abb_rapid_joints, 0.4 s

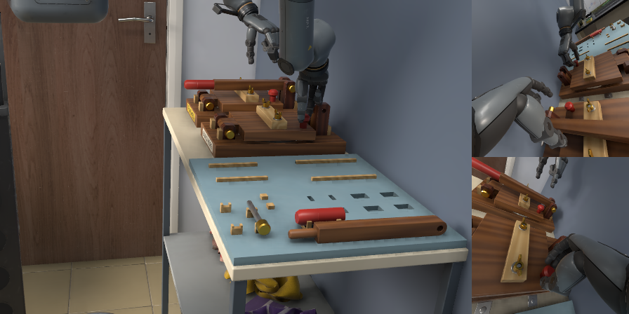R joints 90 48 -128 92 42 -1 63, 605 -79 902, -2 3 -100, 65 76 1, 28, tips 17 23 123, 25 67 125, 6 68 124, -14 42 57. L joints 52 61 -53 76 120 -53 -60, 652 234 979, 8 -19 -98, -38 90 -21, 56, tips 17 3 124, 28 -95 125, 6 -44 75, -13 -41 66. Torso joints 743. Base. Camera -91 -1167 1246, 41 85 -34, 91 -41 6
T_ROB_R: MoveAbsJ [90.3,47.7,-127.6,92.4,42.1,-1.0,63.4], vmax, fine, tool0;
T_ROB_R: g_MoveTo 27.7;
T_ROB_R: Set_thumb [16.9,23.1,123.3];
T_ROB_R: Set_index [25.3,66.5,124.9];
T_ROB_R: Set_middle [5.6,68.0,124.2];
T_ROB_R: Set_ring [-13.5,42.4,56.9];
T_ROB_L: MoveAbsJ [51.9,60.9,-53.3,76.1,119.6,-53.0,-60.5], vmax, fine, tool0;
T_ROB_L: g_MoveTo 55.7;
T_ROB_L: Set_thumb [16.8,2.8,123.6];
T_ROB_L: Set_index [28.0,-95.1,125.0];
T_ROB_L: Set_middle [5.6,-43.8,75.0];
T_ROB_L: Set_ring [-13.2,-40.8,66.4];
Set_torso [742.6];
Set_base [0.0,0.0,0.0];

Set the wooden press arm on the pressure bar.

T_ROB_R: MoveAbsJ [92.4,48.1,-128.8,93.6,42.9,-0.7,63.9], vmax, fine, tool0;
T_ROB_R: g_MoveTo 36.9;
T_ROB_R: Set_thumb [16.9,20.4,124.0];
T_ROB_R: Set_index [26.0,72.5,124.8];
T_ROB_R: Set_middle [5.6,73.0,124.2];
T_ROB_R: Set_ring [-13.4,40.7,65.3];
T_ROB_L: MoveAbsJ [51.9,60.9,-53.2,76.1,119.6,-52.9,-60.5], vmax, fine, tool0;
T_ROB_L: g_MoveTo 55.8;
T_ROB_L: Set_thumb [17.3,2.2,123.6];
T_ROB_L: Set_index [28.5,-95.8,124.9];
T_ROB_L: Set_middle [5.6,-43.9,75.1];
